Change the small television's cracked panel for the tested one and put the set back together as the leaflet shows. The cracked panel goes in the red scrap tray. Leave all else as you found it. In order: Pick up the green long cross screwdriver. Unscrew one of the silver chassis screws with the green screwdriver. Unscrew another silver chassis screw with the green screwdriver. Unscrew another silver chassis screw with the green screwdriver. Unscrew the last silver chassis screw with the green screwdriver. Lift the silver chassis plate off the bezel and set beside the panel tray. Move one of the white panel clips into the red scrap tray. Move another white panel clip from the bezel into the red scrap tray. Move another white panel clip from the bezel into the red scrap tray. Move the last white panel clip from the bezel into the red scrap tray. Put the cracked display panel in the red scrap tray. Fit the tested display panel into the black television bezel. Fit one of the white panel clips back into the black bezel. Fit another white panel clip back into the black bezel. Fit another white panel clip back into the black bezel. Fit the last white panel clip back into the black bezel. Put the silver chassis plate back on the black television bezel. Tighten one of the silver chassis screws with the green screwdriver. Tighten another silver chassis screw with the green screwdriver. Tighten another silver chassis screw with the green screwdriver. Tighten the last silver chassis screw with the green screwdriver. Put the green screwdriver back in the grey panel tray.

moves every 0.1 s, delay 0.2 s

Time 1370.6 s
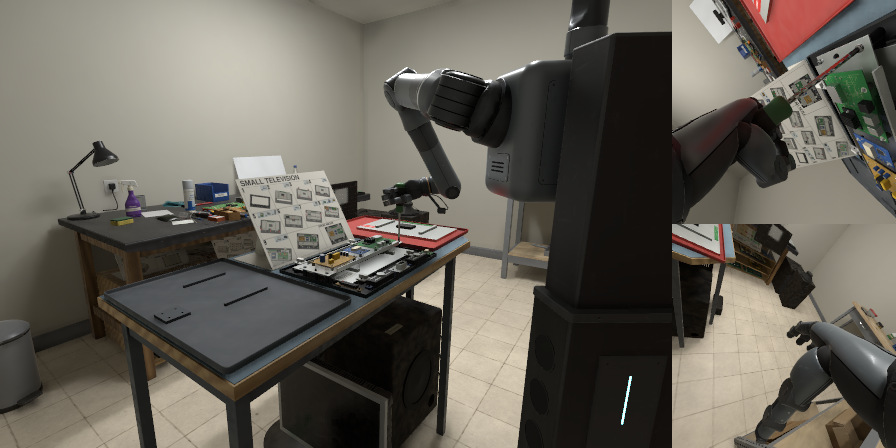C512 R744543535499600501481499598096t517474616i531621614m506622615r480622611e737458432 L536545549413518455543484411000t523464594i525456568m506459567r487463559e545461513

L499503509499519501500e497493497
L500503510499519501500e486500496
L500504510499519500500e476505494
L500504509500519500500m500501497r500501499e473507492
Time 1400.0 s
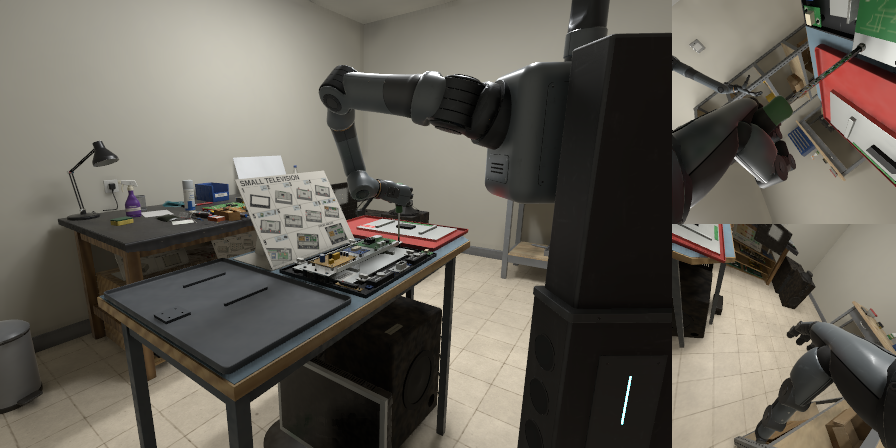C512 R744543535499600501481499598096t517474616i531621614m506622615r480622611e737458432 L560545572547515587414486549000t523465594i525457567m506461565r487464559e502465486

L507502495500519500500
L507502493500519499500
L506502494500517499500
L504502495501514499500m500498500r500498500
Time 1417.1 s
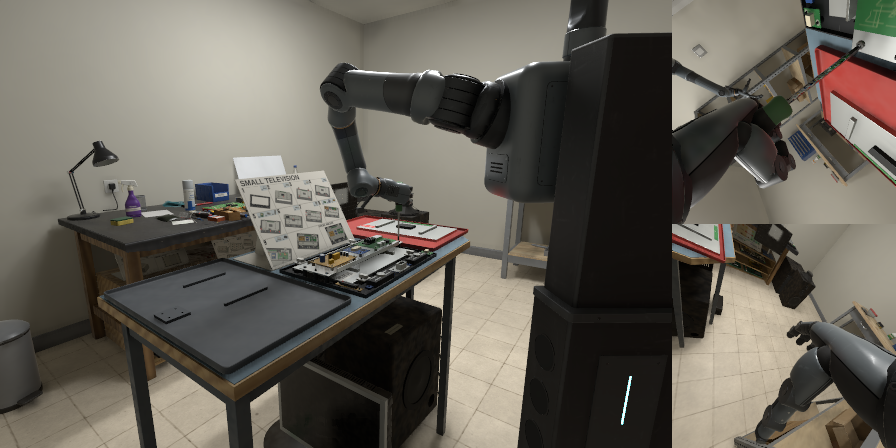C512 R744543536499600501481499598096t517474616i531621614m506622615r480622611e737458432 L560544572545516588413484547000t523465594i525456567m506461565r487464559e503463487

L492495506500483500500
L491495505500481500500
L490496503500481500500
L490496503500482500500
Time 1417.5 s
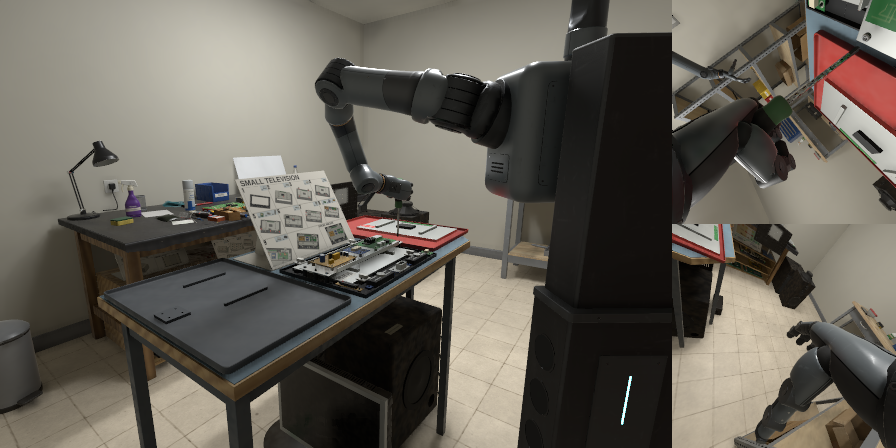C512 R744543536499600501481499598096t517474616i531621614m506622615r480622611e737458432 L556541575525517595405484528000t523465594i525456567m506461565r487463559e500462482

L490497503500482500500
L489499503500481500500
L488500503500481500500
L488499502500481500500
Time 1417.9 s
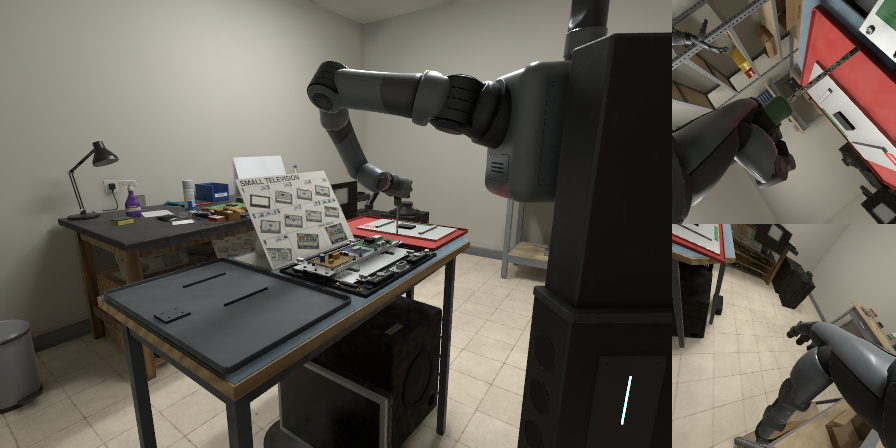C512 R744543535499600501481499598096t517474616i531621614m506622615r480622611e737458432 L551540576497517598401483500000t523465594i525456567m506461565r487463559e495465476

L489499501501482500500
L488499500501481500500
L488499500500481500500e503501506
L488500500500481500500
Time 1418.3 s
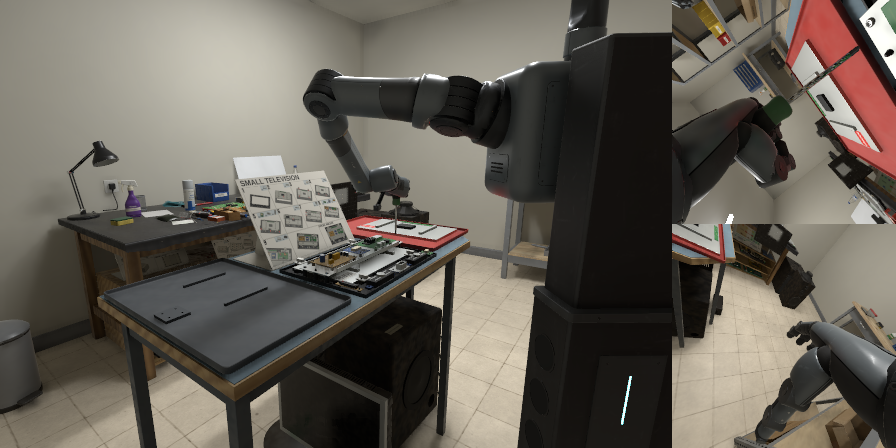C512 R744543535499600501481499598096t517474616i531621614m506622615r480622611e737458432 L544540577470517594405484473000t523465594i525456567m506461565r487463559e493469473

L488500500501481500500
L488501498501480500500
L488500497500480501500
L488500496500481501500
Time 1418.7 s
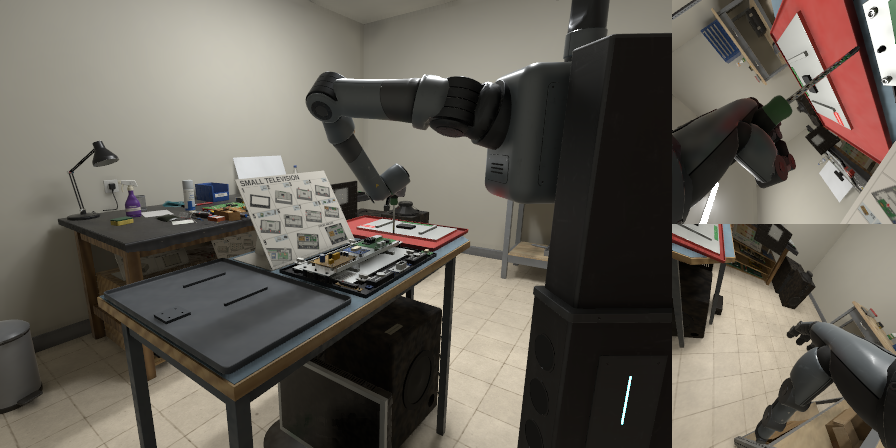C512 R744543535499600501481499598096t517474616i531621614m506622615r480622611e737458432 L538540576445518582416484447000t523465594i525456567m506461565r487463559e494470476

L490499496501481500500
L491499497501480500500
L492499497501482500500e512504518
L496499498500489501500
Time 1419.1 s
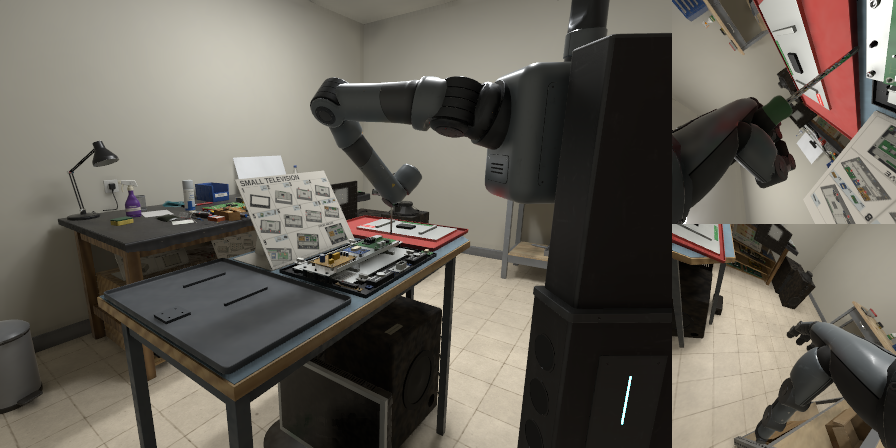C512 R744543535499600501481499598096t517474616i531621614m506622615r480622611e737458432 L532540574424518563435483426000t523465594i525456567m506461565r487463559e497473481

L499498499
L500499499501499500500
hold
hold
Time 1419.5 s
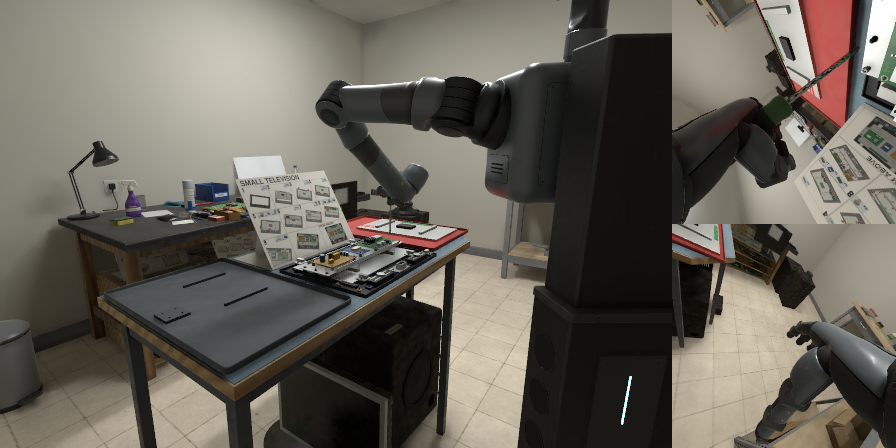C512 R744543536499600501481499598096t517474616i531621614m506622615r480622611e737458432 L530540573416517552445483418000t523465594i525456567m506461565r487463559e500473485

hold
hold
L501499501
hold
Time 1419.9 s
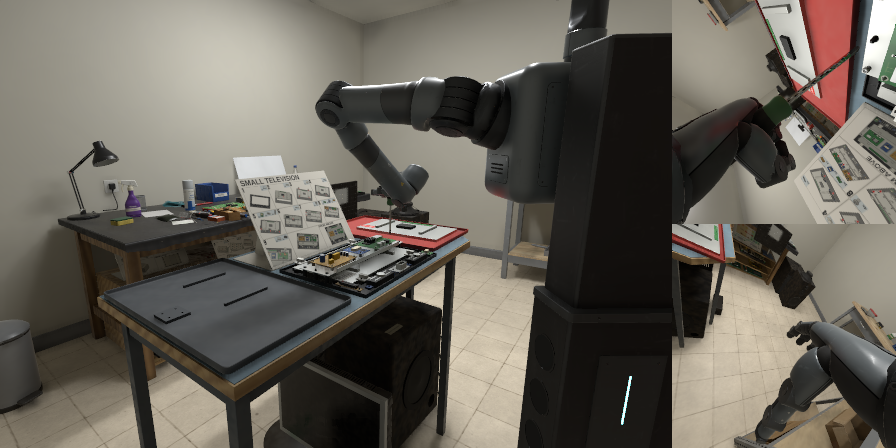C512 R744543536499600501481499598096t517474616i531621614m506622615r480622611e737458432 L530540573416517552446483418000t523465594i525456567m506461565r487463559e500474485

hold
L500499500
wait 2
L496499497500492499500
L493499495500484499500
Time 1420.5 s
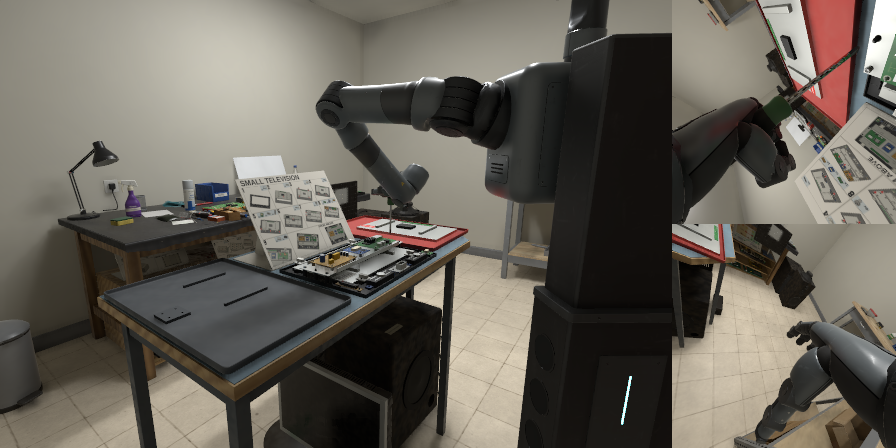C512 R744543536499600501481499598096t517474616i531621614m506622615r480622611e737458432 L530540573416517552446483418000t523465594i525456567m506461565r487463559e500474485

L493501494500481500500
L493501494500480500500
L493500494499480500500
L494499494499481500500
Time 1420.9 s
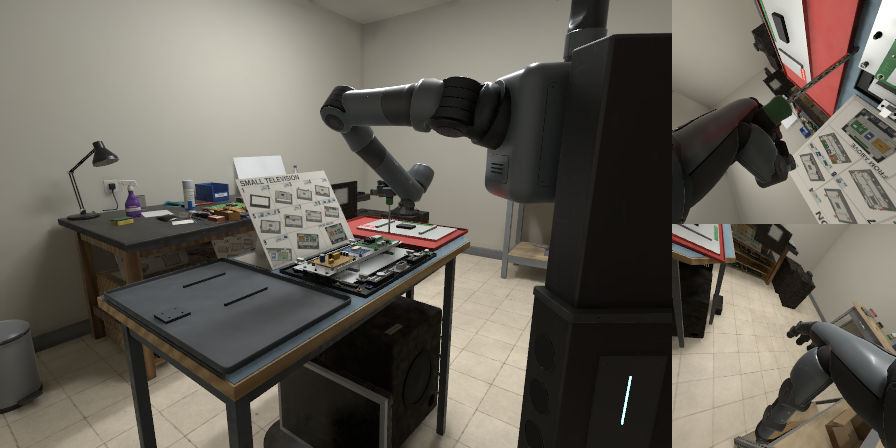C512 R744543535499600501481499598096t517474616i531621614m506622615r480622611e737458432 L527540570407517532465484408000t523465594i525456567m506461565r487463559e503476489

L495500493500481500500
L495500493500481500500e513507514
L496500494500481500500e514506513
L497499494500481500500e514508513
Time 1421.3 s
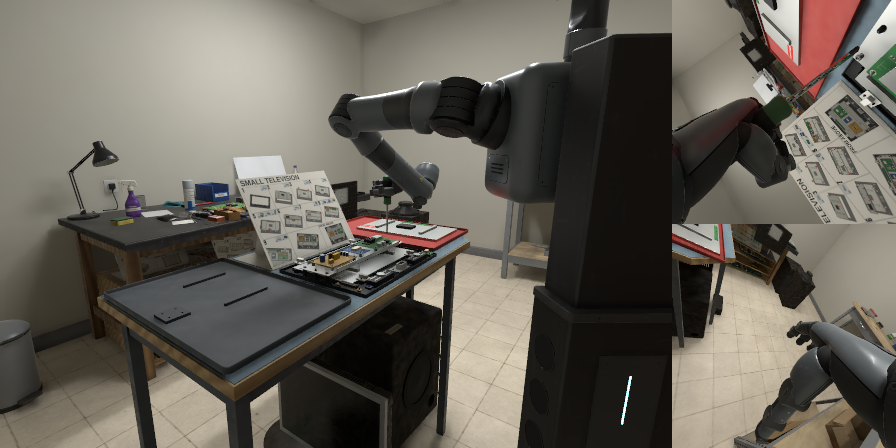C512 R744543535499600501481499598096t517474616i531621614m506622615r480622611e737458432 L524540566402518504493483402000t523465594i525456567m506461565r487463559e507480495

L497500493500481500500
L498500494500481500500
L499501494500481500500e518497513
Re500499501 L499501494500482500500e525480518
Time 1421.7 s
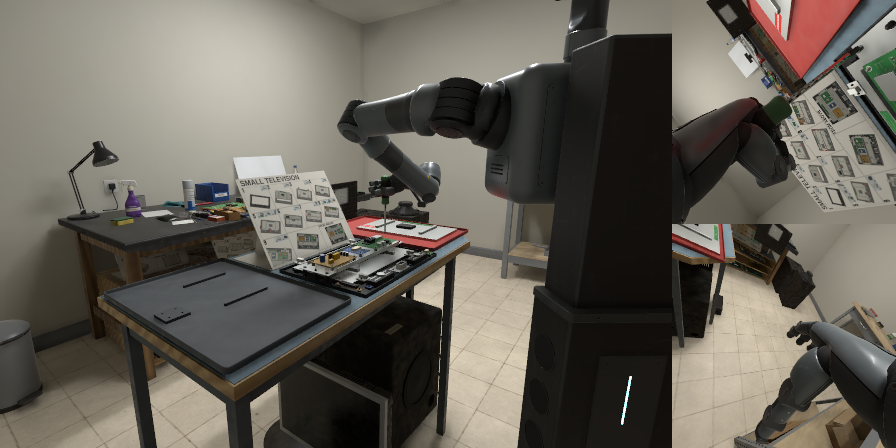C512 R744543535499600501481499598096t517474616i531621614m506622615r480622611e737459432 L523540562404517476521483404000t523465594i525456567m506461565r487463559e513483500

L500499495500482500500e528473518
L501499495500481500500e529479516
Re500501499 L501498495501481499500e528484513
L500500495501481499500e525490511
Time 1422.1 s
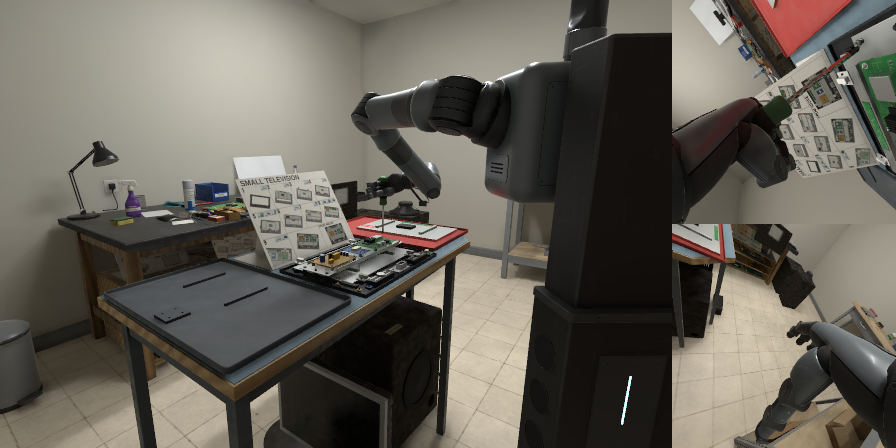C512 R744543536499600501481499598096t517474616i531621614m506622615r480622611e737458432 L523540559415516450547483413000t523465594i525456567m506461565r487463559e523478507

Re500502499 L500500496500481499500e524494509
L501500496500482499500e525496509
L503501495500482500500e524499507
L504500497501483500500e524500507
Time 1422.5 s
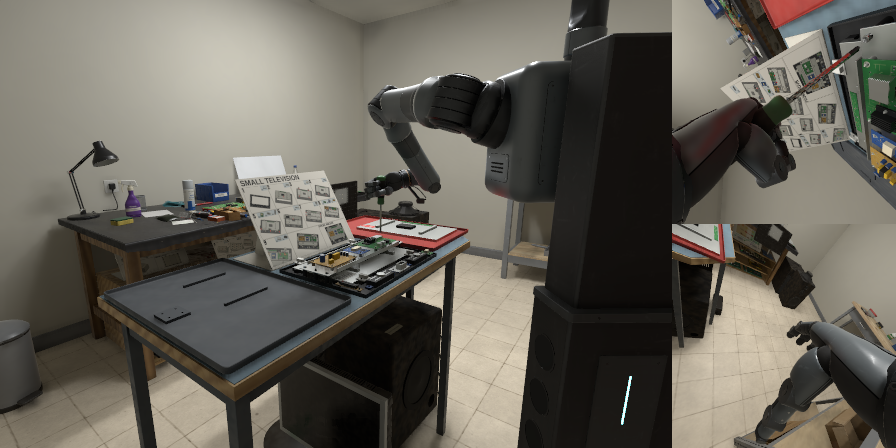C512 R744543535499600501481499598096t517474616i531621614m506622615r480622611e737458432 L524540556433517428570483431000t523465594i525456567m506461565r487463559e534473512

L504501498501486500500e521503506
L504502497500488499500e517504504
L504503497500489499500e516505503
L505501498500491500500e516505503
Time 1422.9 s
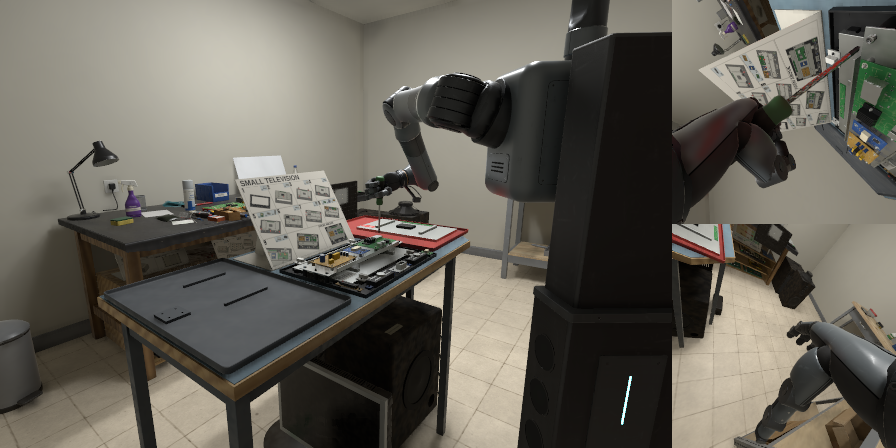C512 R744543536499600501481499598096t517474616i531621614m506622615r480622611e737458432 L527541554452517414585484449000t523465594i525456567m506461565r487463559e545473515

L504502498500493500500e513505502
L503501498501495500500e508502501
L501500499e505500501
Re500501500
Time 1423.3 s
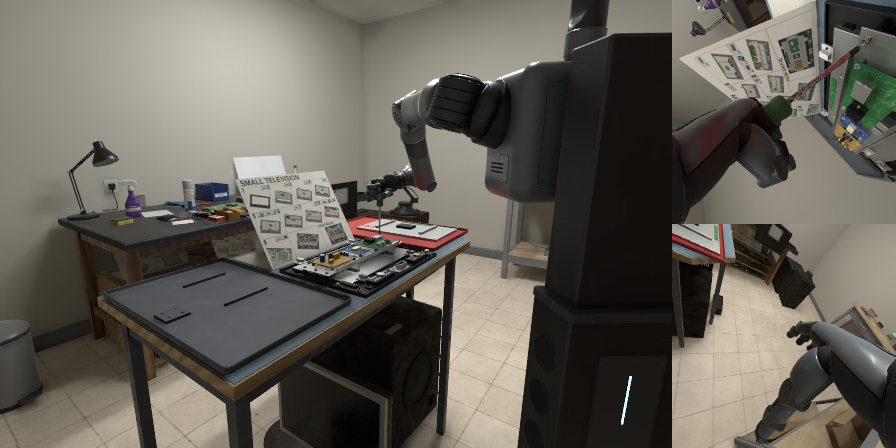C512 R744543535499600501481499598096t517474616i531621614m506622615r480622611e737458432 L529542553464517408591483461000t523465594i525456567m506461565r487463559e551476516

hold
hold
hold
hold
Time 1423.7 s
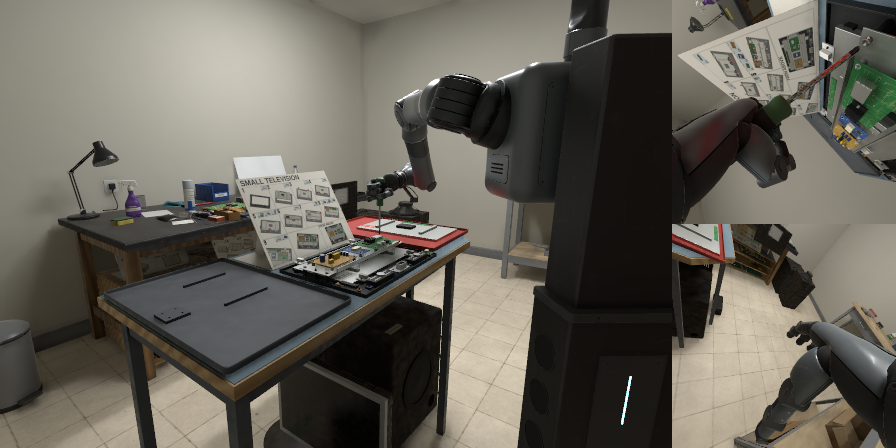C512 R744543535499600501481499598096t517474616i531621614m506622615r480622611e737458432 L529542552464517408591484462000t523465594i525456567m506461565r487463559e553475516

L500501501
L500503501
L500504501499500501500
L500504500
L500503500
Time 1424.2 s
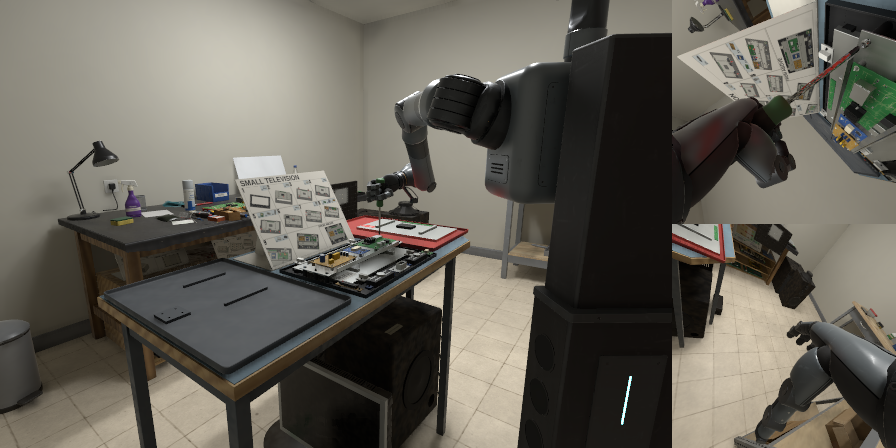C512 R744543535499600501481499598096t517474616i531621614m506622615r480622611e737458432 L529542553464517408591484462000t523464594i525456567m506461565r487463559e553476516

L501502500
L501502500
L500503499
hold
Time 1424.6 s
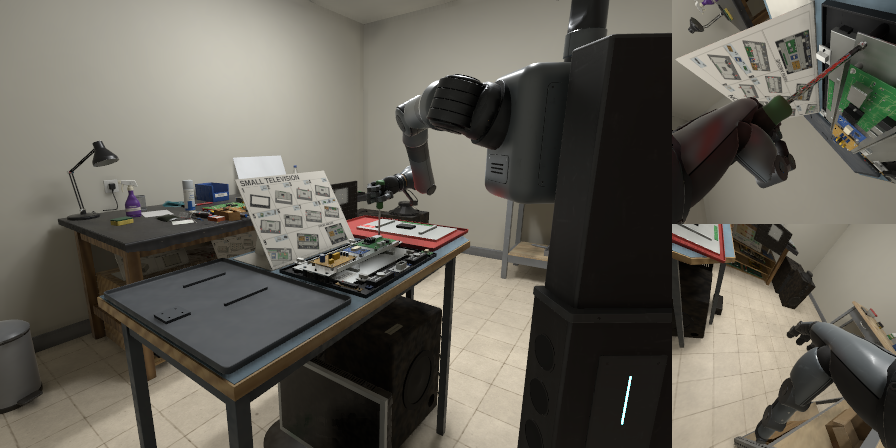C512 R744543536499600501481499598096t517474616i531621614m506622615r480622611e737458432 L530544553464516408591484462000t523464594i525456567m506461565r487463559e554479516

hold
hold
L499502501
L498502501500501500500
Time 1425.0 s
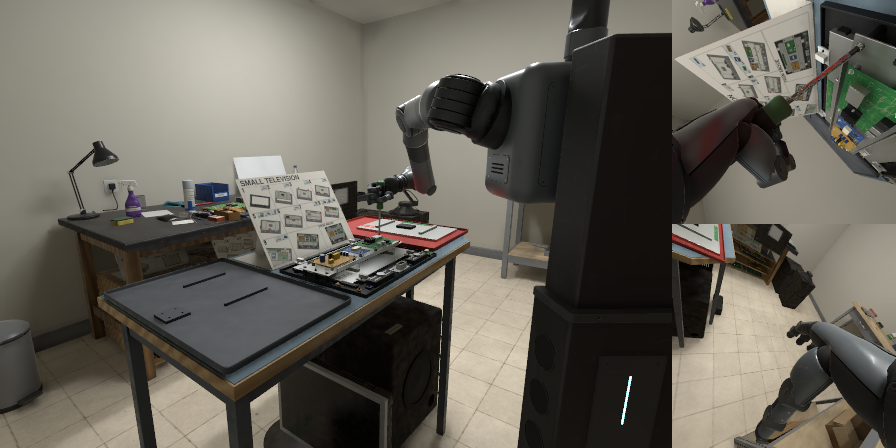C512 R744543535499600501481499598096t517474616i531621614m506622615r480622611e737458432 L530544553464517408591484462000t523464594i525456567m506461565r487463559e554479516

L498503500500503500500
L497503501499505500500
L496503502499507500500
L496503503499509500500
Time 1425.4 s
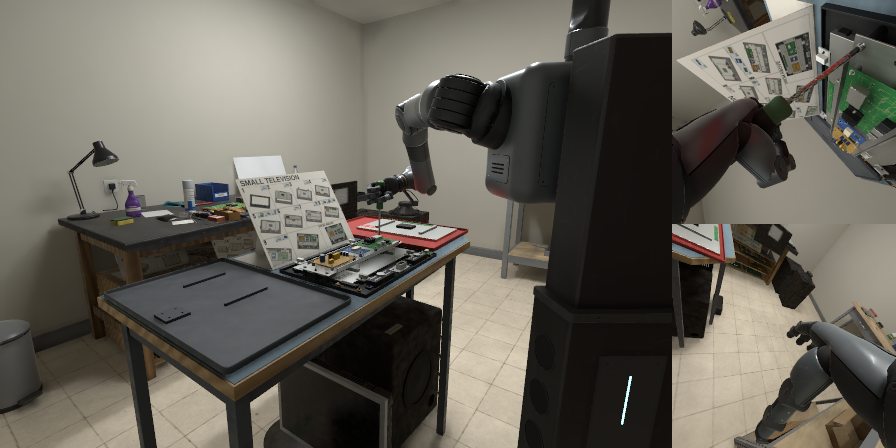C512 R744543535499600501481499598096t517474616i531621614m506622615r480622611e737458432 L529545553462517409590484459000t523464594i525456567m506461565r487463559e553478516

L495503503499510501500
L495503503499511501500
L494503505499515500500
L493503506499518500500
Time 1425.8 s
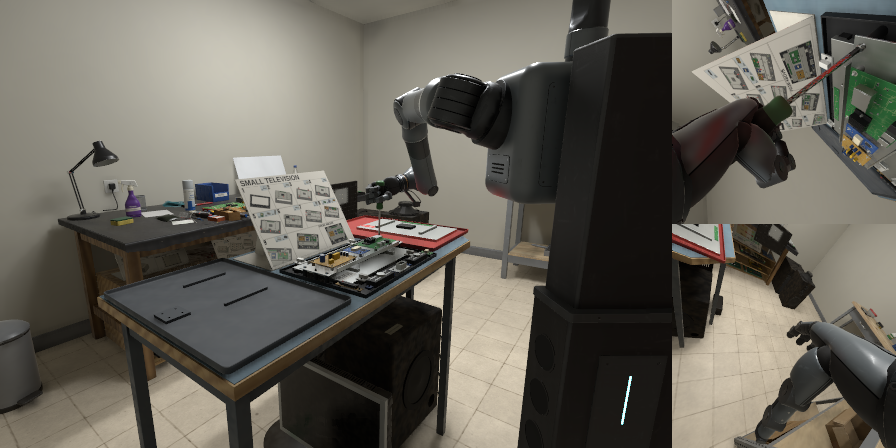C512 R744543535499600501481499598096t517474616i531621614m506622615r480622611e737458432 L527545554450518415584484447000t523464594i525456567m506461565r487463559e552474516

L493503506499518501500
L494503506499519501500e488490497
L494503507499519501500e481494496
L494503508499519501500e477497495
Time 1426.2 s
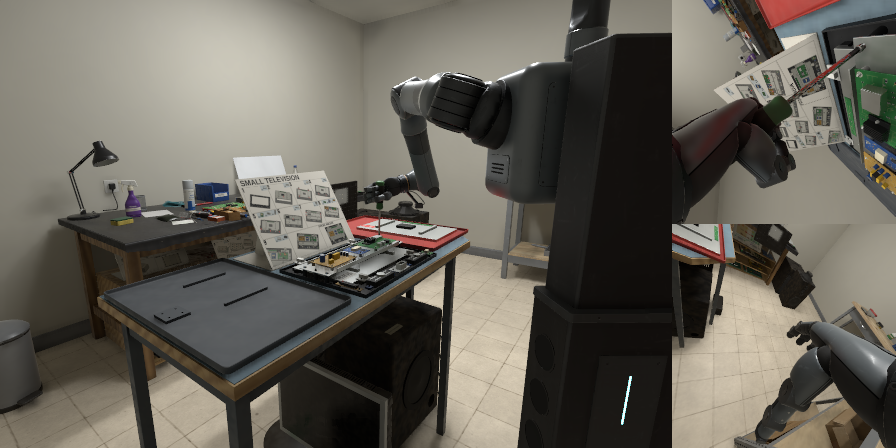C512 R744543535499600501481499598096t517474616i531621614m506622615r480622611e737458432 L523545557430517431567484428000t523464594i525456567m506461565r487463559e549467515

L495502508499519501500e475500494
L496502508499519501500e474502492
L496502508500519501500e474504491
L496502508500519501500e473504490
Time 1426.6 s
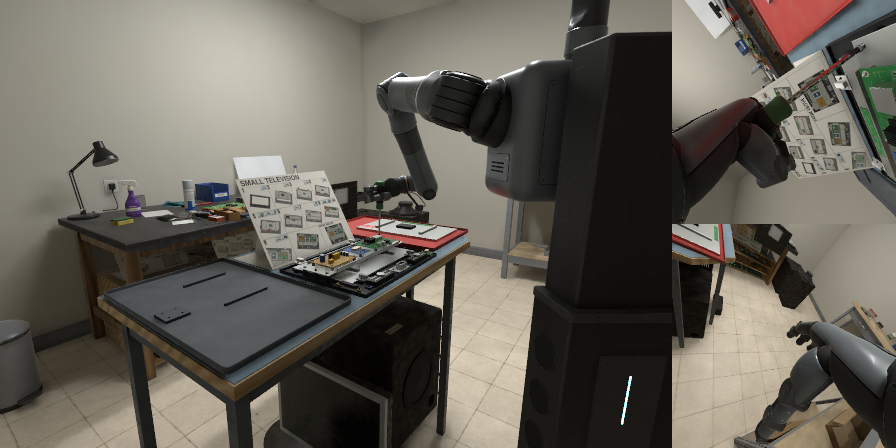C512 R744543535499600501481499598096t517474616i531621614m506622615r480622611e737458432 L520545561413517454544484412000t523464594i525456567m506461565r487463559e540464513

L497502508499519501500e473506490
L497502509499519501500e474507489
L498502509500519500500e474508487
L500502508500519500500e475509486
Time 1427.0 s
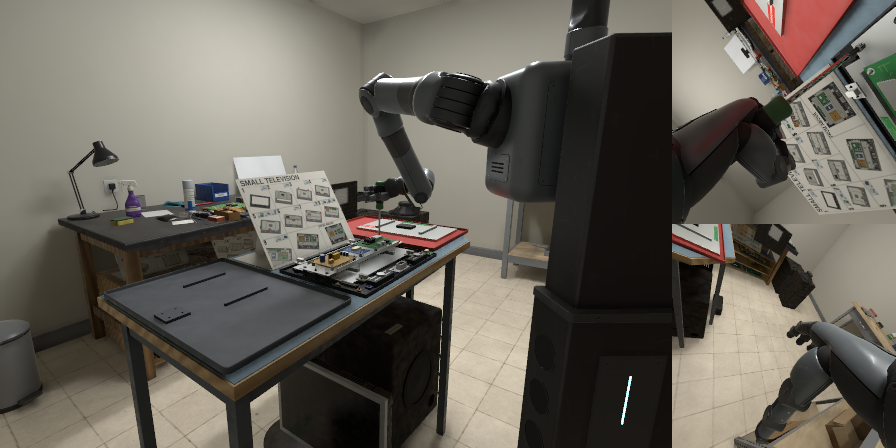C512 R744543535499600501481499598096t517474616i531621614m506622615r480622611e737458432 L519544566404517480518484403000t523464594i525456567m506461565r487463559e528466508

L501502508500519501500e476509485
L501502508500519501500e476510483
L501502508500519501500e477510482
L502502508500519501500e476510480
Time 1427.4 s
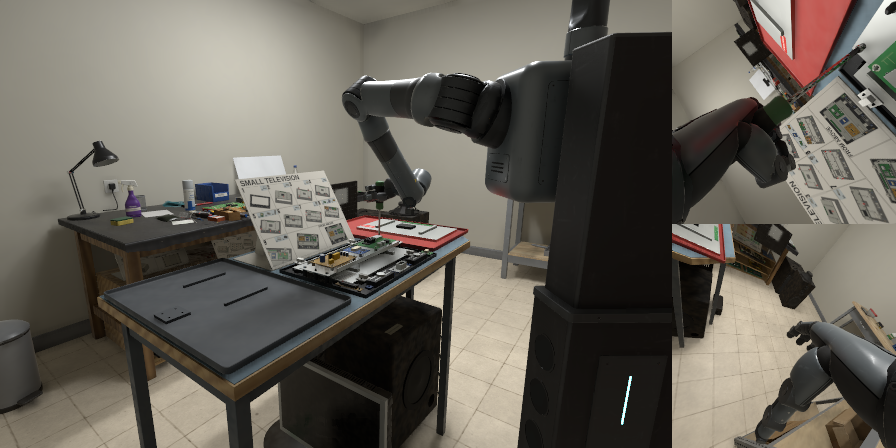C512 R744543535499600501481499598096t517474616i531621614m506622615r480622611e737458432 L519545571402517507490484402000t523464594i525456567m506461565r487463559e516469502

L502502508500519501500e479507481
L502502507500518501500e483504483
L502502504500512501500e490503489
hold
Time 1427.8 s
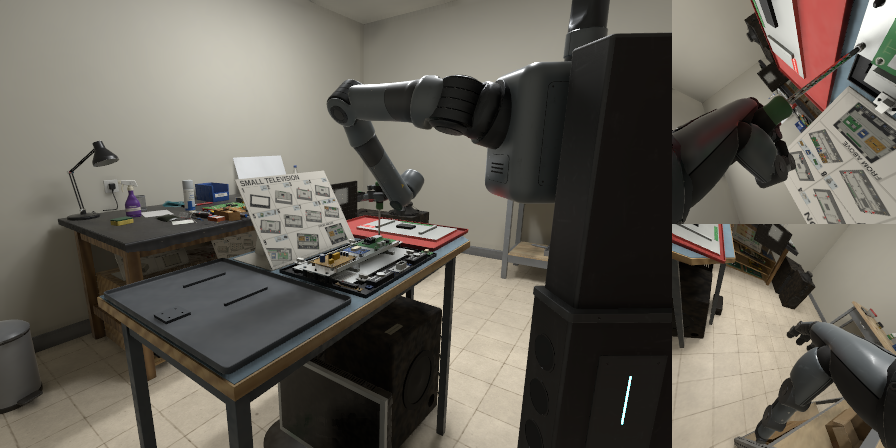C512 R744543535499600501481499598096t517474616i531621614m506622615r480622611e737458432 L520544575407517534464484408000t523464594i525456567m506461565r487463559e507472493

hold
hold
L501502503500506501500
L503503505500512500500e493503491
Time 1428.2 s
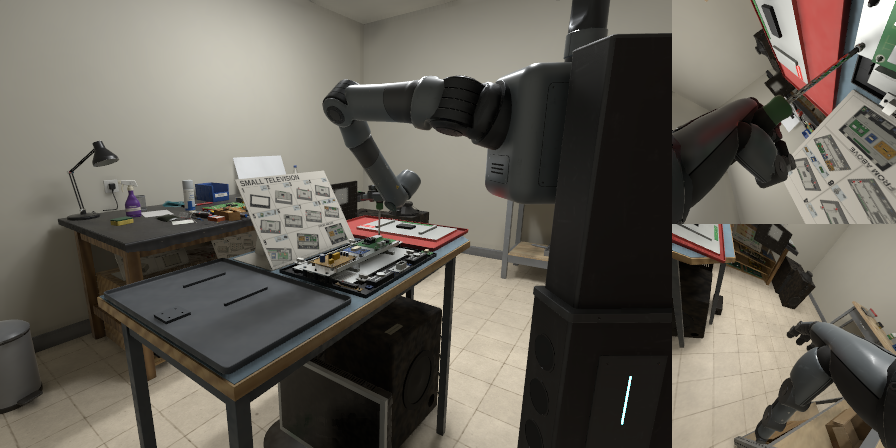C512 R744543535499600501481499598096t517474616i531621614m506622615r480622611e737459432 L520544576410517540458484411000t523464594i525456567m506461565r487463559e504472491

L504503506500516500500e489504486
L505502507500518500500e489502485
L506502507501519501500e491498487
L507502507501520501500
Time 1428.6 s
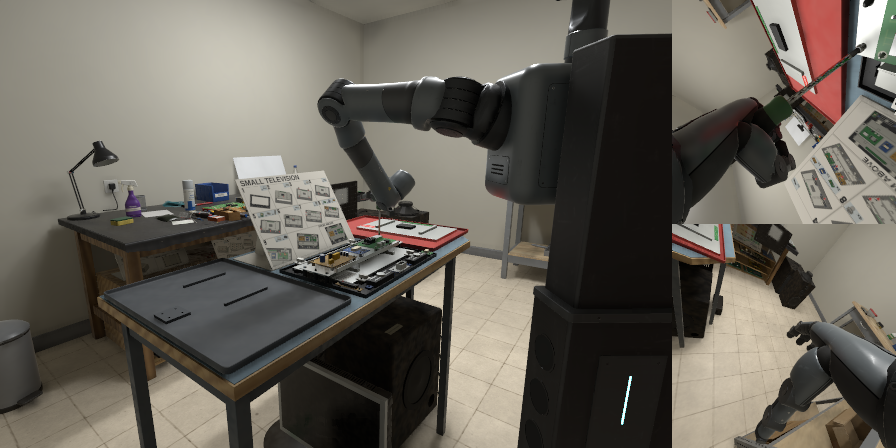C512 R744543535499600501481499598096t517474616i531621614m506622615r480622611e737459432 L522544579419517555442484420000t523464594i525456567m506461565r487463559e501473487

L507502506500520500500
L507503506500520500500
L507502505500519500500
L507502504500519500500
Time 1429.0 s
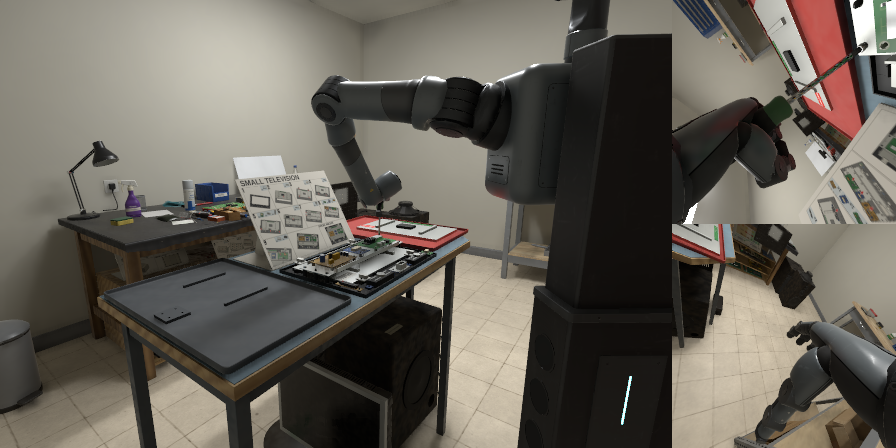C512 R744543535499600501481499598096t517474616i531621614m506622615r480622611e737459432 L526544583438516576422484440000t523464594i525456567m506461565r487463559e497471481

L508502503500520500500e498497496
L508502502500520500500e500495500
L508502502500519500500e502494503
L507502502500519500500e505493506
